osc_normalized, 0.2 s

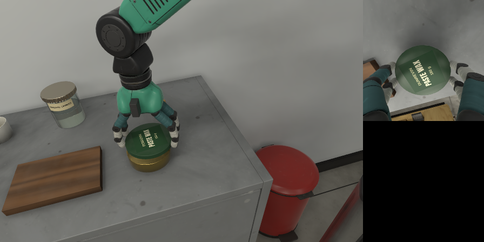R 168 -600 63, 0 0 -100, -44 90 0, 106, tips 19 -63 148, 18 59 147, -18 60 147, -18 -62 147. Camera 471 -304 447, -64 -42 -64, -50 86 -7

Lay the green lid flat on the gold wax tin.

[0.016, -0.019, -0.062, 0.000, 0.000, 0.000, -0.45, 0.000, 0.000, 0.000, 0.000, 0.000, 0.000, 0.000, 0.000, 0.000, 0.000, 0.000, 0.000]
